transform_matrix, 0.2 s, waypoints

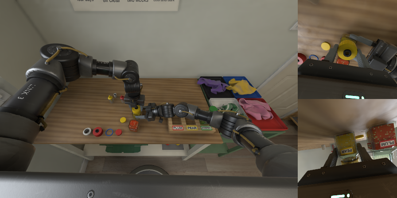R 503 76 47, 17 88 -44, -98 19 -1, 58. L 505 87 95, 0 0 -100, -11 -99 0, 56. Base. Camera 126 1 678, 62 1 -79, 2 -100 0
right matrix: -0.076 -0.982 0.172 0.503 -0.431 0.188 0.883 0.076 -0.899 -0.007 -0.437 0.047; gripper: 0.058
left matrix: 0.994 -0.109 0.005 0.505 -0.109 -0.994 -0.004 0.087 0.005 0.003 -1.000 0.095; gripper: 0.056
base: 0.000 0.000 0.000

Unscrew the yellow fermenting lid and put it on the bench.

right matrix: -0.077 -0.982 0.175 0.503 -0.429 0.191 0.883 0.075 -0.900 -0.007 -0.436 0.048; gripper: 0.045
left matrix: 0.722 0.692 0.005 0.505 0.692 -0.722 -0.002 0.087 0.002 0.005 -1.000 0.095; gripper: 0.047
base: 0.000 0.000 -0.001
